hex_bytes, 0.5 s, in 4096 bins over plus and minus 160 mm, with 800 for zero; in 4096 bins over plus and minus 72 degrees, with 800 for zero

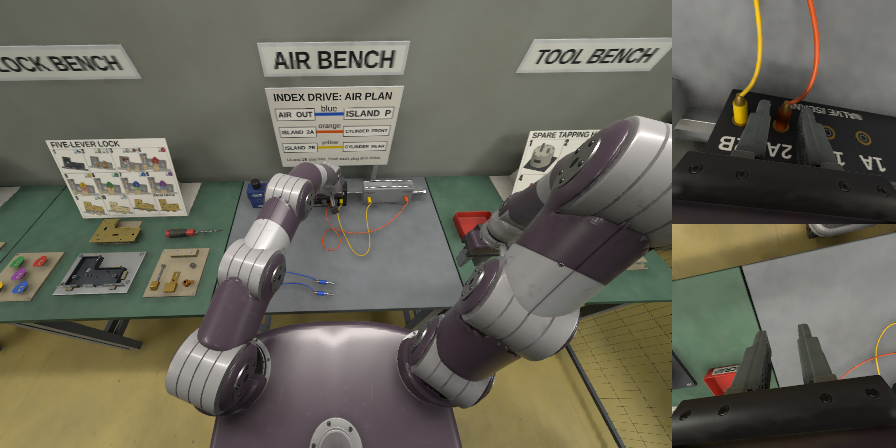R 357 583 299, 0 100 5, -100 0 -3, 31. L -25 725 634, -1 95 32, -100 0 -3, 31. Base. Camera 784, 0 81 58, 100 0 0

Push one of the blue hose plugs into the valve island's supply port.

7FB7FF802800800800AA48B280F69782080D85FAA4800800800
